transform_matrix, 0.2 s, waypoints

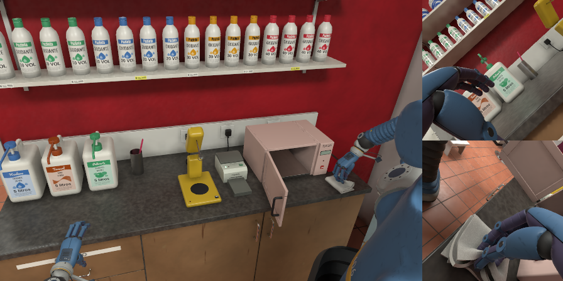R 180 -854 890, 0 0 -100, 63 78 0, 6, tips 14 24 144, 24 44 143, 6 46 142, -11 42 138. L 938 119 926, 42 -64 -65, -35 54 -76, 116, tips 15 27 139, 23 -111 142, 6 -111 142, -10 -112 137. Camera 176 569 1821, 42 -76 -50, -87 -49 3
right matrix: -0.776 0.630 0.000 0.180 0.630 0.776 -0.002 -0.854 -0.001 -0.002 -1.000 0.890; gripper: 0.006; thumb: 0.014 0.024 0.144; index: 0.024 0.044 0.143; middle: 0.006 0.046 0.142; ring: -0.011 0.042 0.138
left matrix: -0.839 -0.351 0.416 0.938 -0.544 0.543 -0.640 0.119 -0.001 -0.763 -0.646 0.926; gripper: 0.116; thumb: 0.015 0.027 0.139; index: 0.023 -0.111 0.142; middle: 0.006 -0.111 0.142; ring: -0.010 -0.112 0.137

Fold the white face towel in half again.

right matrix: -0.777 0.630 0.000 0.181 0.630 0.777 -0.001 -0.852 -0.001 -0.001 -1.000 0.890; gripper: 0.000; thumb: 0.015 0.037 0.144; index: 0.021 0.037 0.139; middle: 0.006 0.043 0.140; ring: -0.011 0.043 0.138
